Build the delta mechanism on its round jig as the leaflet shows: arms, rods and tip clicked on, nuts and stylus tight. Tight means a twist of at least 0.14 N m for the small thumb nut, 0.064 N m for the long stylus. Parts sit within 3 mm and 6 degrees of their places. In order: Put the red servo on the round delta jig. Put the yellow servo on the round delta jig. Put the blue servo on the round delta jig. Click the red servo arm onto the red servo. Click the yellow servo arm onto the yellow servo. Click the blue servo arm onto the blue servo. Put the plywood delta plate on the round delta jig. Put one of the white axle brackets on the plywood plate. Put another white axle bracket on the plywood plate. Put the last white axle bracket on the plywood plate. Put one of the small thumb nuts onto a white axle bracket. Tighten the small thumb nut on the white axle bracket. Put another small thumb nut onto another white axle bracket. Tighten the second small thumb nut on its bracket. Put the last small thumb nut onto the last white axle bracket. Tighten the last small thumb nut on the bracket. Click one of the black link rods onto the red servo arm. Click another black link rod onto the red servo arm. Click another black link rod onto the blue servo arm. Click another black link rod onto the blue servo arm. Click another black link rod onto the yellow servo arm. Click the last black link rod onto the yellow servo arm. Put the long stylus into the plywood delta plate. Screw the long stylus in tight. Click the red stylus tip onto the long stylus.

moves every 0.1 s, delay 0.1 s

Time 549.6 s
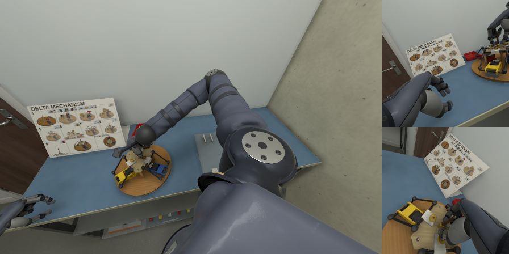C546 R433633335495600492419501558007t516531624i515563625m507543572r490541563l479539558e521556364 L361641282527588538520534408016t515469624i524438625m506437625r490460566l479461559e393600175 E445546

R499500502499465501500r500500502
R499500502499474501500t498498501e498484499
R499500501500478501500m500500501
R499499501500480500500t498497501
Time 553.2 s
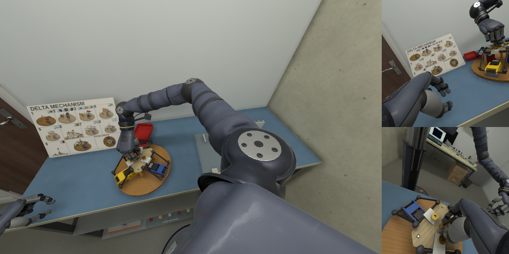C546 R433634335511599499483501402001t514535624i516559625m506543571r490541563l479539557e502563360 L361641282527588538520534408016t515469624i524438625m506437625r490460566l479461559e393600175 E445546

R501500502500550501500m500500497r500500497l500500498
R501501502500548501500m500500497l501501498
R501501501500539501500e523481503
R501501501500530500500i502488496m500500497r500501497l500501498
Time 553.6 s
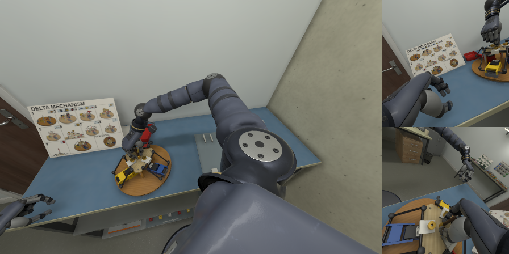C546 R433635335507599492421501439001t515535624i516559625m506544568r490540560l479540554e520560364 L361641282527588538520534408016t515469624i524438625m506437626r490460566l479461559e393600176 E445546

R501501501500526500500
R501501500500525500500t501511497m500500497l500501498
R501501500500524500500e501485500
R501501500500523500500m500501498r500501499l500501499
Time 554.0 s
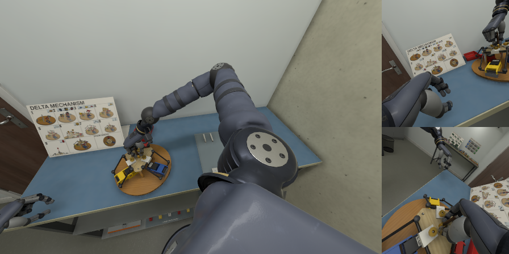C546 R433634335503599490403500477001t515535624i516559625m506544565r490541557l478541552e524551364 L361640282527588538520534408016t515469624i524438625m506437625r490460566l479461559e393599175 E445546

R501501500500523500500
R501501500500524500500
R501501500500528499500
R501501500500535499500
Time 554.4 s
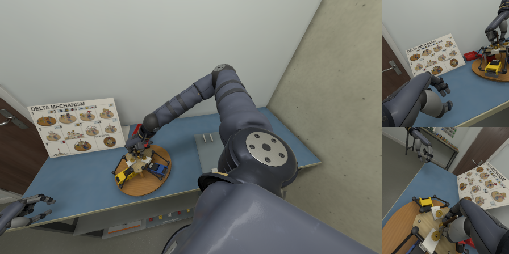C546 R433635335499599489401500511002t514535624i516559625m506545563r490542556l478542551e526553364 L361641282527588538520534408016t515469624i524438625m506437625r490460566l479461559e394600175 E445546

R501501500500542500500e485517499
R501501500501548500500
R501501500501551500500e461516496
R501501500500551500500
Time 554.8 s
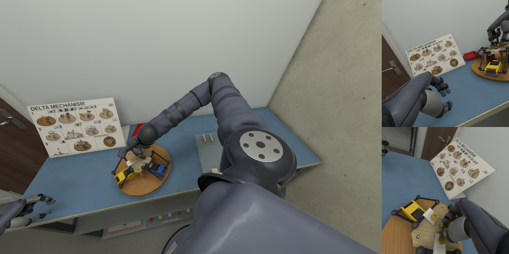C546 R433634335493599491424500565002t515535624i516559625m506545563r490542556l478542551e520560364 L361641282527588538520534408016t515469624i524438625m506437625r490460566l479461559e393600175 E445546

R501501500500551499500e451515489
R501501499500552498500
R501500499501552498500e455517484
R501500499500551498500
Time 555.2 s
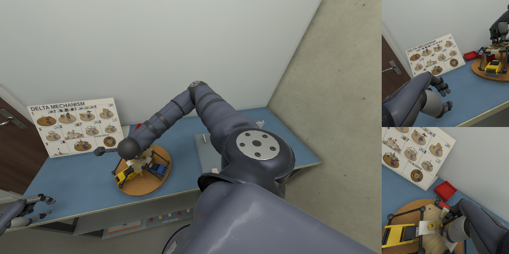C546 R433635335488599498490501600002t515535625i516558625m506545563r490542556l478542551e502567360 L361641282527588538520534408016t515469624i524438625m506437626r490460566l479461559e394600175 E445546

R501501499500546498500e467513483
R501500499500528499500
R501500499500510499500
hold
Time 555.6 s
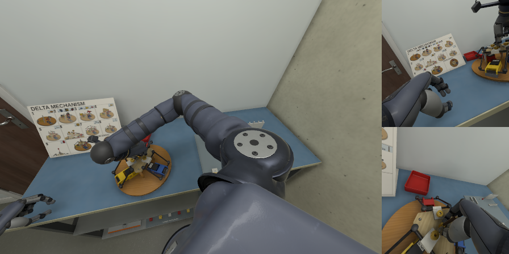C546 R433635335490599505549500587002t515535625i516558625m506545563r490542556l478542551e490572354 L361641282527588538520534408016t515469624i524438625m506437625r490460566l479461559e394600175 E445546

hold
Rt501509497i501492497r500501500
R501500500t500502499i500498499r500501500e499494501
R501500500500500500500t500499500i500501500r500499500e498492501
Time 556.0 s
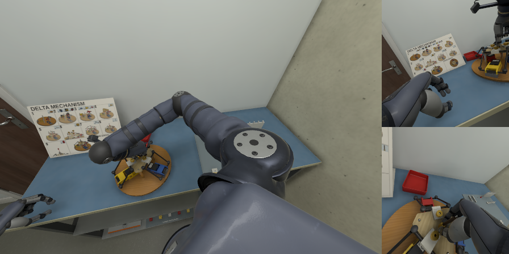C546 R433635335491599505551500586002t515535625i516558625m506545563r490542556l478542551e489573354 L361641282527588538520534408016t515469624i524438625m506437625r490460566l479461559e394600175 E445546

Rt500498500i500502500r500499500
Rt500497500i500503500
Rt500497500i500503500
hold
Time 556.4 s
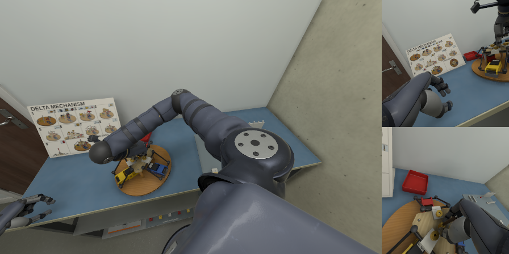C546 R433635335491599505551500586006t515532625i516561625m506545563r490542556l478542551e488571354 L361641282527588538520534408016t515469624i524438625m506437625r490460566l479461559e394600175 E445546

Rm500499505r500500503l500498504
R500499500
R500496500t500499500i499500500r500500503
R500493500500495500500m500500502r500500502e500490502
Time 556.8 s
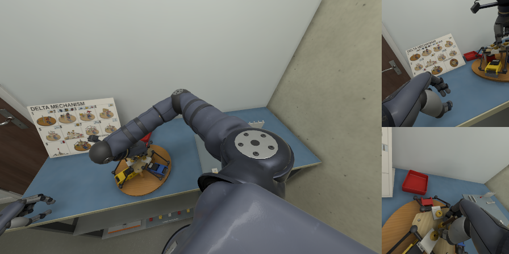C546 R434635335491599505551500586008t515530625i516563625m506544567r490542559l478540554e488571354 L361641282527588538520534408016t515469624i524438625m506437625r490460566l479461559e394600175 E445546

R500495501500477500500m500500502r500500502l501500501e510483508
R500498501500459500500m500500502r500499503l501500502e523483513
R501499501500451500500m500500502r500498503
R501500501500449501500m500500502r500498503l500500502
